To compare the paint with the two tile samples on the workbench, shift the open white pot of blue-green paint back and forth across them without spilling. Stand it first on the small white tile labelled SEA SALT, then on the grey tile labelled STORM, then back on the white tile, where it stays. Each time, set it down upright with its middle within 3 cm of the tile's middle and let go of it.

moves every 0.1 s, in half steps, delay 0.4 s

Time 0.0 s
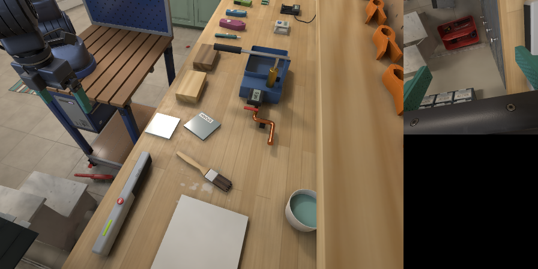C552 R414600354500600500595500468110e361493457

hold
R510502497500502498500
R523506493501508496500
R552514484505516489500
R584524476506526483500
R611530466509532479500
R626532462509538475500
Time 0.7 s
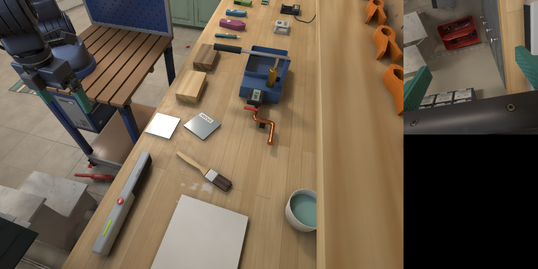C552 R414600354500600500595500468110e361493456

R632534460511540472500
R636534459511542472500
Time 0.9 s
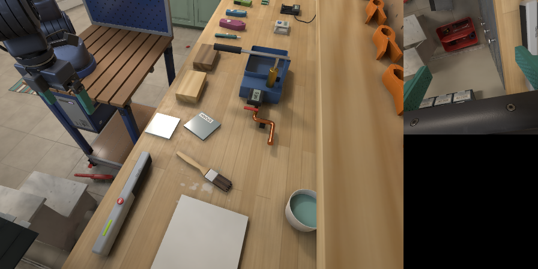C552 R417601353502600500594498465110e362494455

R638534457511544472500
R638534457510544471500
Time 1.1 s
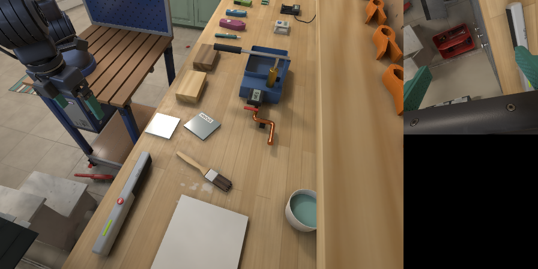C552 R425603351508600502590494457110e365496450

R638536457510544471500
R638538455510542471500
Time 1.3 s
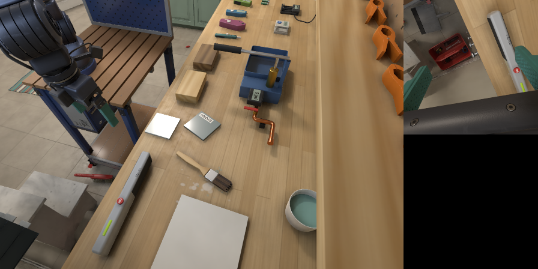C552 R435606348515599504584489448110e369499445

R637538453510542471500
R639536451510542471500
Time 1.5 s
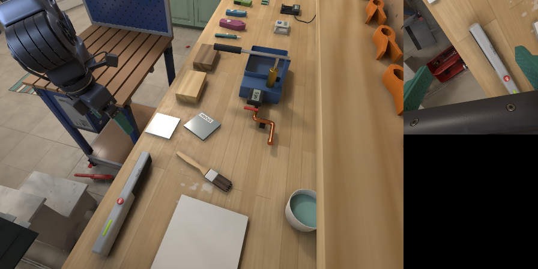C552 R446609344522597505577485438110e373502439

R639534451510544471500
R641534452510544471500
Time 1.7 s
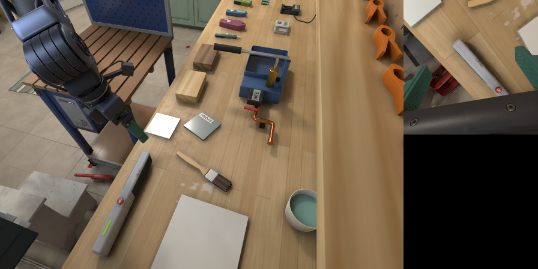C552 R456612341530595504567482428110e376506434

R640534455510544471500
R640534457510544471500
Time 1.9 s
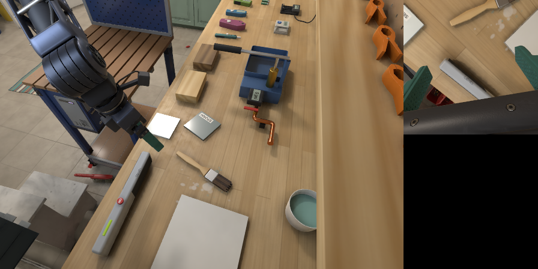C552 R467615337538593503557480421110e380510430

R638532455510544471500
R637530453509544471500
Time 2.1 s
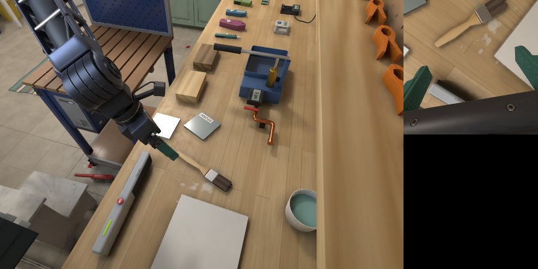C552 R478618333545589501546478414110e385515425

R637530451509544473500
R637530449509544473500
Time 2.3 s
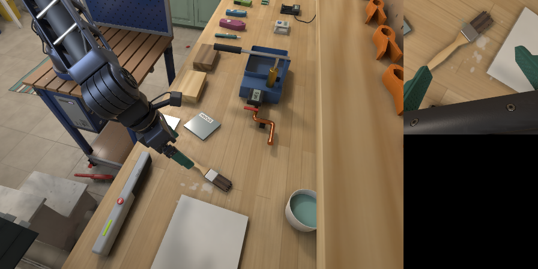C552 R489621330552586498534478409110e389519421

R635532451510544471500
R633532451510544471500
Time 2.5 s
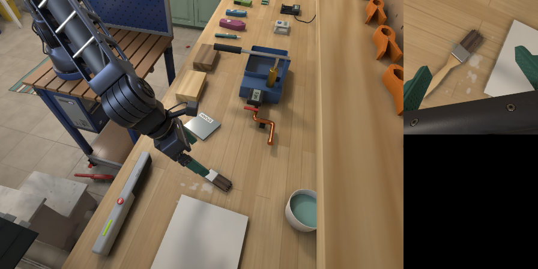C552 R500623326558582494521479405110e394525418

R633534451510544471500
R635532449509544471500
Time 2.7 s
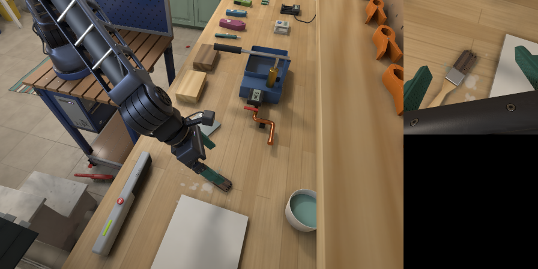C552 R511626323562577489508480402110e399530415

R633532449509542471500
R629530452509542473500
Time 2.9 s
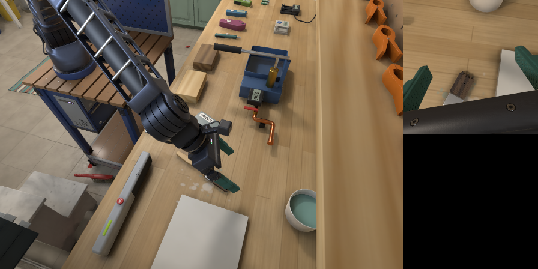C552 R522628319566573484495483402110e405536413

R610526458507536477500
R585518469506528481500
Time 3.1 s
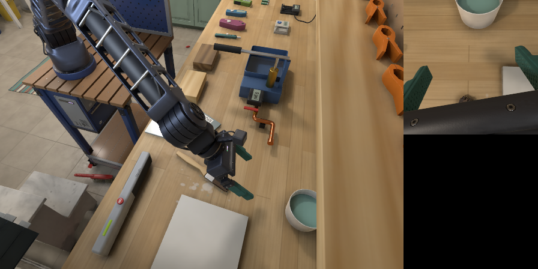C552 R532631315570569478482487402110e411543411

R554510479503518488500
R529504488501510492500
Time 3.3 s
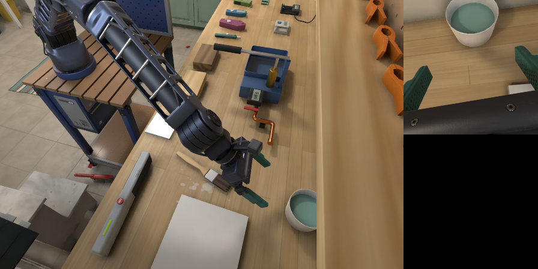C552 R543633311572564472470492405110e419552410

hold
hold
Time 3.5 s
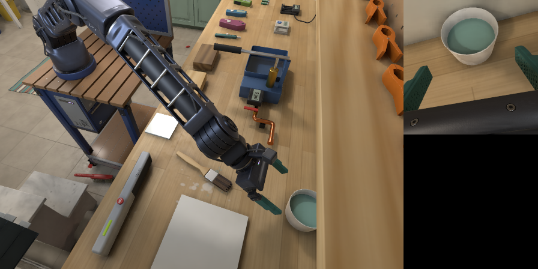C552 R553636307572560466460497409110e426561411

hold
hold
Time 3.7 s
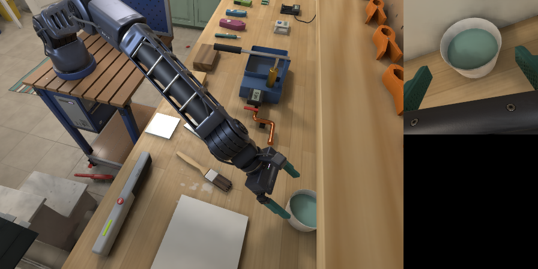C552 R558637305573558462454500411110e430566411

R504508498
R509520495
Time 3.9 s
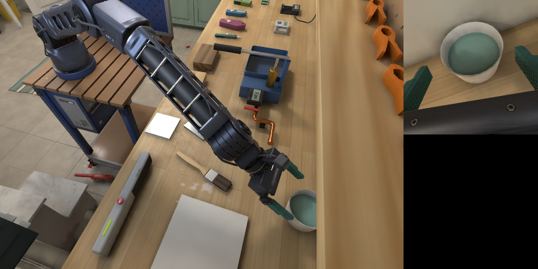C552 R559637305573557461453501412110e431568412

R519540490
R528554484
R534556482
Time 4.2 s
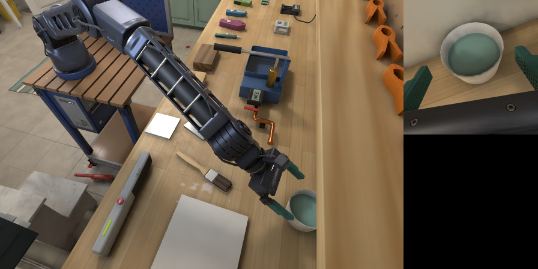C552 R559637305573556461452501412110e431568412

R536550479
R538540479
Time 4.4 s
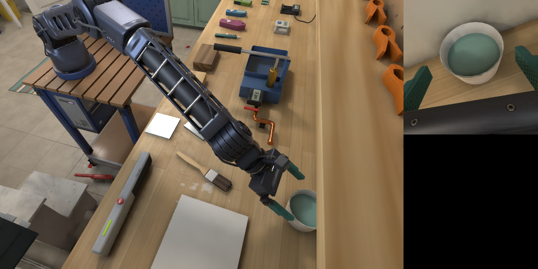C552 R560638304573556461452501412110e432569411

R538534477
R536530479
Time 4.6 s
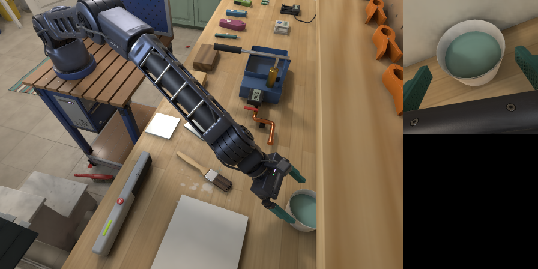C552 R562642303573556461452501412110e434574410

R530524482
hold
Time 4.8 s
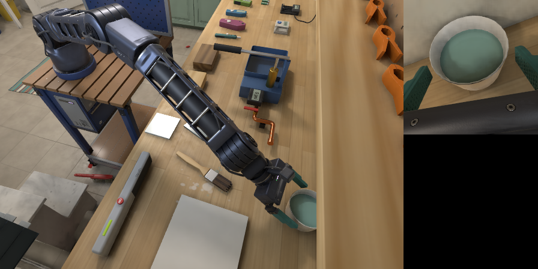C552 R565647302573557461452501412110e436581410

R512508497
hold
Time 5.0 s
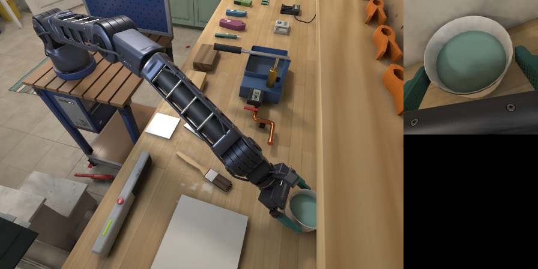C552 R568649300573557461452501412110e439589409

R502500500500500500474
hold
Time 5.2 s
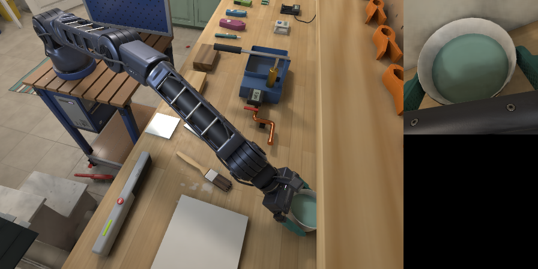C552 R570652298573557461452501412110e440597408

hold
hold
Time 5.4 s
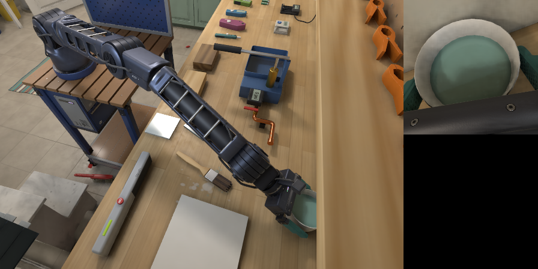C552 R571653298573556461452501412110e441602408

hold
hold
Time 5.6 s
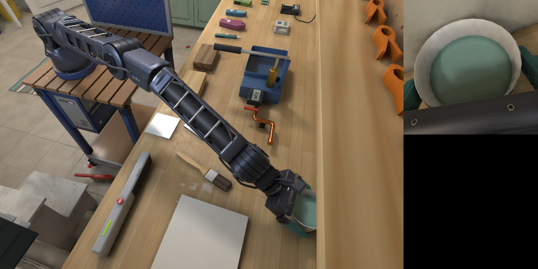C552 R572653298573556461452501412110e441602408

hold
R500492502
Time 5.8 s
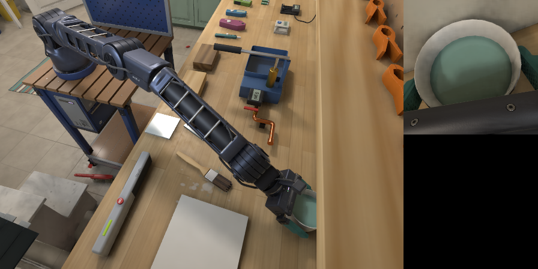C552 R572653298573556461452501412110e441602408

R498482502
R496462500
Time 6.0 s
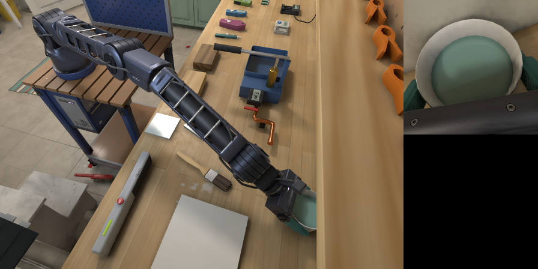C552 R572653298573556461452501412098e441602408

R494442501
R492432501
R493428505
R495438505
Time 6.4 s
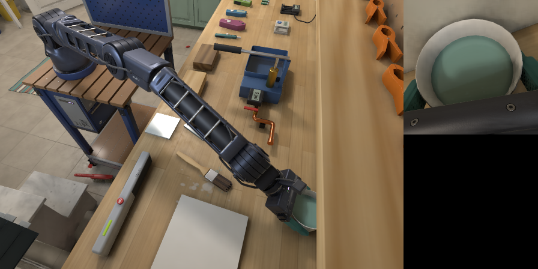C552 R571652298573557461452501412097e441602408

R495454505
hold
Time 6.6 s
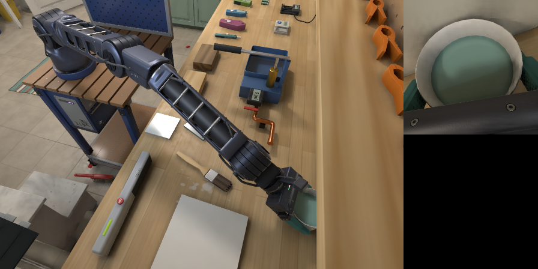C552 R571648298573557461452501412097e440599408

R498486500
hold
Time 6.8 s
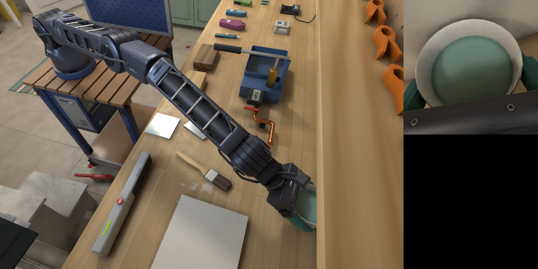C552 R570643298573557461452501412097e440595409

hold
hold
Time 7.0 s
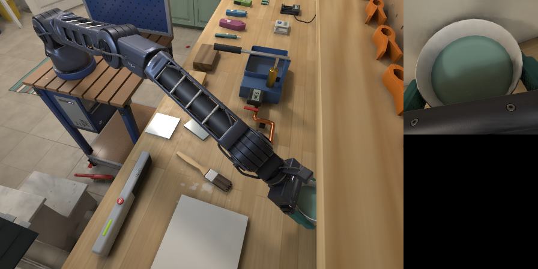C552 R570639298573557461452501412097e440592409

hold
R491498505500498498500
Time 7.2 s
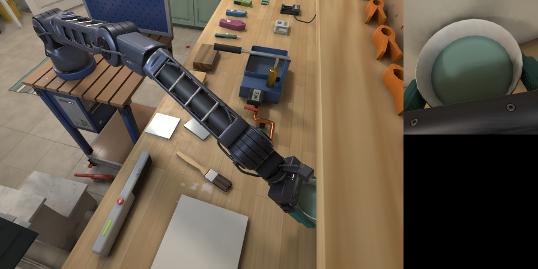C552 R570638298573557461452501412097e440591410

R478498515500496498500
R454496534500492500500
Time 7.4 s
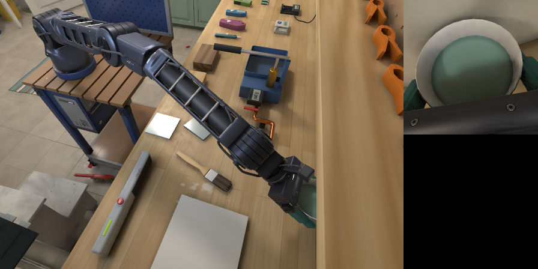C552 R570637298573557461452501412097e440591409

R430496555500486500500
R409496576500482500500
R396498591500478500500
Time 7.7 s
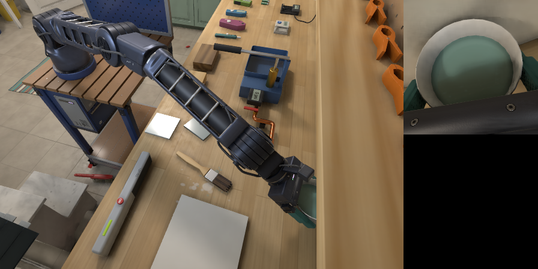C552 R570637298573556461453501412097e439590409

R390496602500476502500e361358469
R386496607500474502500e355380465
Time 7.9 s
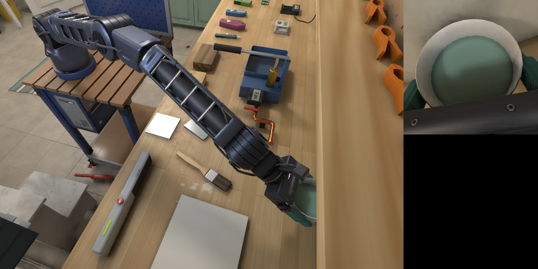C552 R567638300574556462454501411097e437583410

R384496605500474502500e350400462
R382496603500474500500e348418460
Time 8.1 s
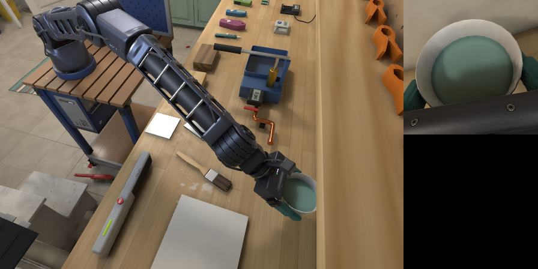C552 R560638304575556465457501410098e430570409

R386494603500474500500e351432464
R388492602502474500500e357442469
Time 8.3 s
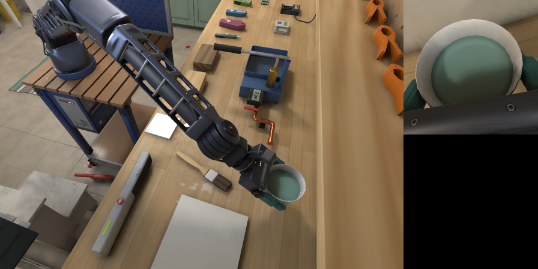C552 R552638312577556469463500407098e419558406

R387494600502474500500
R383496597502474500500
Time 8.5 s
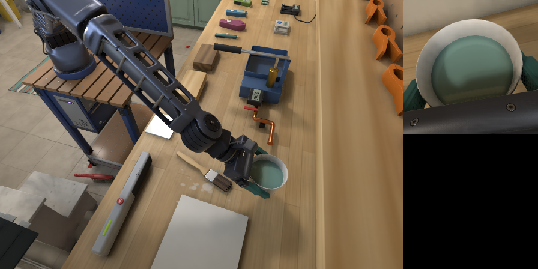C552 R543638320579556474469500405098e407549403

R379500595500474500500
R379498595500474500500
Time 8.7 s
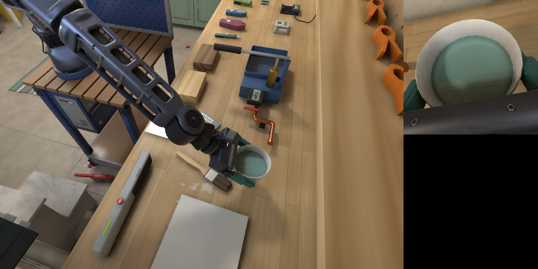C552 R534637328580556479475500403098e395543400

R379500595502474500500
R379500595502474500500
